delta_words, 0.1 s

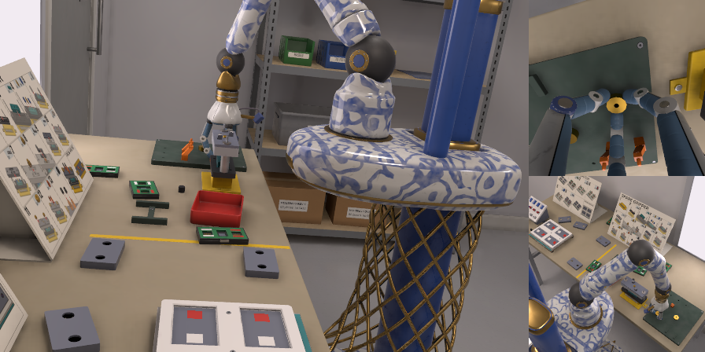R -69 410 1522, 0 100 0, -60 0 -80, 23, tips 0 -19 147, 15 9 147, -20 11 147. Base. Camera 426, 3 29 96, 99 -12 0

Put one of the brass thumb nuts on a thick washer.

R up 8 tipaway 0 close 17t500506496i491494494m511494495
